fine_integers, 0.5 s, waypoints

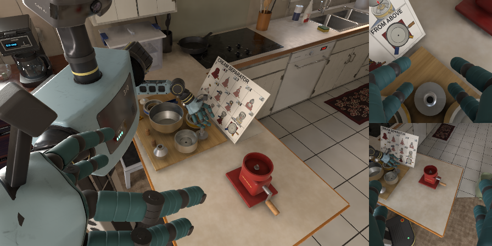R 309 -298 660, 40 75 -53, 89 -45 4, 112, tips 19 -66 131, 19 66 131, -19 66 131, -19 -66 131. L 328 373 134, 68 -9 -73, -13 -99 0, 46, tips 19 31 131, 19 -31 131, -19 -31 131, -19 31 131. Base. Camera 385 -415 864, -15 71 -69, 98 21 0
30853,-29755,66024,-20225,-12795,-11568,11170,1858,-6584,13116,1857,6568,13122,-1857,6568,13122,-1857,-6569,13122,32767,37257,13398,28765,-1934,11325,4601,1858,3123,13108,1857,-3098,13099,-1857,-3062,13133,-1857,3094,13098,0,0,0

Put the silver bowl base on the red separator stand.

30806,-29765,66032,-20230,-12809,-11577,11170,1858,-6583,13116,1857,6567,13123,-1857,6567,13123,-1857,-6567,13123,31346,37482,9175,28772,-1937,11329,4623,1858,3176,13110,1857,-3050,13141,-1857,-3060,13130,-1857,3140,13102,10,-4,-2
